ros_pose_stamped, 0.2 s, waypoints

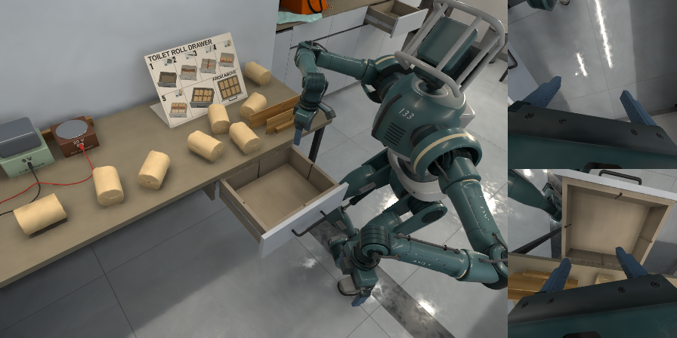R 402 -42 976, 0 0 -100, 60 80 0, 83. L 370 459 874, 0 0 -100, 0 100 0, 110. Base. Camera 742 817 1727, -14 -68 -72, -99 13 7
right_pose: {position: {x: 0.4016, y: -0.0417, z: 0.9756}, orientation: {x: -0.318, y: -0.948, z: -0.001, w: 0.000}}
right_gripper: {position: 0.0830}
left_pose: {position: {x: 0.3698, y: 0.4594, z: 0.8743}, orientation: {x: 0.000, y: -1.000, z: 0.000, w: 0.000}}
left_gripper: {position: 0.1100}
base: {forward: 0.0000, left: 0.0000, turn_left: 0.000}

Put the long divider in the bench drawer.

right_pose: {position: {x: 0.3985, y: -0.0694, z: 0.9752}, orientation: {x: -0.393, y: -0.920, z: -0.001, w: -0.001}}
right_gripper: {position: 0.0780}
left_pose: {position: {x: 0.3696, y: 0.4593, z: 0.8744}, orientation: {x: 0.000, y: -1.000, z: 0.000, w: 0.000}}
base: {forward: -0.0001, left: 0.0002, turn_left: 0.000}
